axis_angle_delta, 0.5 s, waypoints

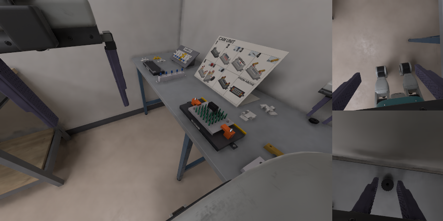R 157 -822 34, 0 -20 -98, -100 0 0, 44. L 371 30 248, 0 0 -100, 0 -100 0, 128. Base. Head -26 43. Camera 145 -37 405, 66 -32 -68, -44 -90 0

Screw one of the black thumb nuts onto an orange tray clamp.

right position: 0.0 -0.4 -1.8; rotation: -1.00 -0.06 -0.05 0.4; gripper: 4.3
left position: 0.0 0.1 0.0
base: 0.0 0.0 0.0
head: 0.2 0.0
